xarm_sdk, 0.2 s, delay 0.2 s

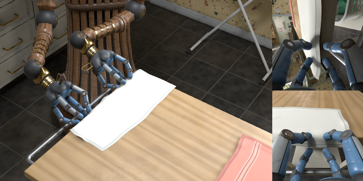R 830 -159 855, 65 64 -41, 30 -70 -64, 50, tips 0 -35 179, 35 0 179, 0 34 179, -35 0 179. L 640 43 854, 64 65 -40, 30 -70 -65, 49, tips 0 35 179, 34 0 178, 0 -34 179, -34 0 178. Camera 2173 -187 2167, -74 14 -66, 16 99 2
right.set_servo_cartesian([830.2, -159.0, 855.1, -122.2, -40.3, -22.9])
right.set_gripper_position(217)
right.move_thumb(0.0, -35.0, 179.0)
right.move_index(34.7, -0.2, 178.5)
right.move_middle(0.1, 34.5, 178.8)
right.move_ring(-34.7, 0.1, 179.0)
left.set_servo_cartesian([640.4, 43.0, 854.2, -122.0, -40.2, -22.8])
left.set_gripper_position(213)
left.move_thumb(0.0, 34.5, 178.9)
left.move_index(34.4, 0.1, 178.4)
left.move_middle(-0.1, -34.0, 178.8)
left.move_ring(-34.4, -0.3, 178.4)

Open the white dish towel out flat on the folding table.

right.set_servo_cartesian([838.1, -150.3, 854.2, -122.5, -40.3, -22.7])
right.set_gripper_position(227)
right.move_thumb(0.0, -36.0, 179.0)
right.move_index(36.2, -0.2, 178.6)
right.move_middle(0.1, 36.0, 178.8)
right.move_ring(-36.2, 0.2, 179.1)
left.set_servo_cartesian([644.2, 46.2, 854.4, -121.8, -40.3, -22.7])
left.set_gripper_position(223)
left.move_thumb(0.0, 35.5, 178.8)
left.move_index(36.2, 0.1, 178.4)
left.move_middle(-0.2, -35.4, 178.8)
left.move_ring(-36.2, -0.3, 178.5)
